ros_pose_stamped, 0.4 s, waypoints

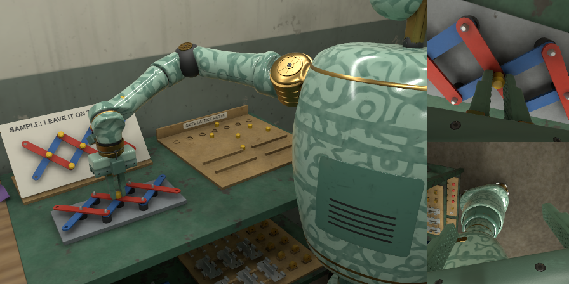R 344 -201 332, 0 0 -100, 0 -100 0, 110. L -200 607 55, 0 0 -100, 93 -38 0, 16. Base. Camera -804 -140 628, 74 53 -42, 57 -82 -3
right_pose: {position: {x: 0.3437, y: -0.2008, z: 0.3321}, orientation: {x: 1.000, y: 0.000, z: 0.000, w: 0.000}}
right_gripper: {position: 0.1100}
left_pose: {position: {x: -0.1999, y: 0.6075, z: 0.0547}, orientation: {x: 0.830, y: 0.558, z: -0.001, w: 0.001}}
left_gripper: {position: 0.0155}
base: {forward: 0.0000, left: 0.0000, turn_left: 0.000}

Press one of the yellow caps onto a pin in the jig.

right_pose: {position: {x: 0.3438, y: -0.2010, z: 0.3317}, orientation: {x: 1.000, y: 0.000, z: -0.001, w: 0.000}}
left_pose: {position: {x: -0.1997, y: 0.6076, z: 0.0534}, orientation: {x: 0.830, y: 0.558, z: 0.000, w: 0.000}}
left_gripper: {position: 0.0003}
